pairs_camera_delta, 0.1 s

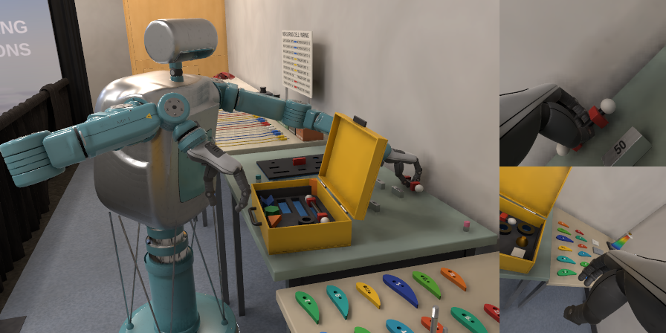R -50 76 909, 5 94 33, 91 9 -40, 50, tips 15 14 125, 21 80 125, 4 80 125. L 529 53 1378, 35 87 34, -93 37 1, 6, tips 15 -37 123, 21 -58 125, 4 -58 125. Base. Camera 1347, -5 -94 -33

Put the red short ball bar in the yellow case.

R: position x=+0 y=+0 z=+0 grip=+1 thumb thumb_x=+0 thumb_y=+0 thumb_z=+0 | L: position x=-3 y=-22 z=-6 grip=-6 thumb thumb_x=+2 thumb_y=-16 thumb_z=-6 index index_x=+0 index_y=+10 index_z=-4 middle middle_x=+0 middle_y=+5 middle_z=-2 | base forward=+0 left=+0 turn_left=+0.0
